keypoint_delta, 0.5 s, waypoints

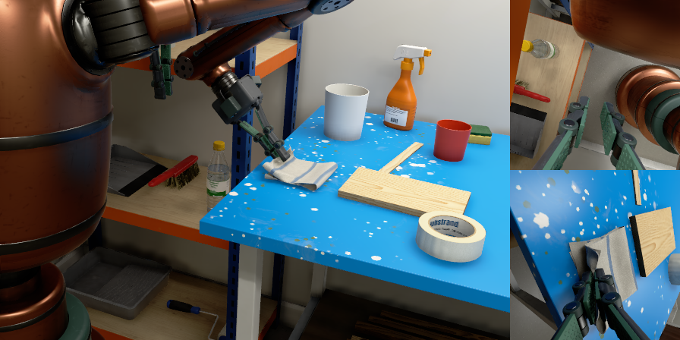R 78 491 1197, 65 70 -30, 63 -72 -30, 3. L -196 387 1320, 6 100 4, -35 5 -94, 20. Camera 522, 2 41 91, 100 -5 0

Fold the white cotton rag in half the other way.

R500500500489512505511487495 L500500500
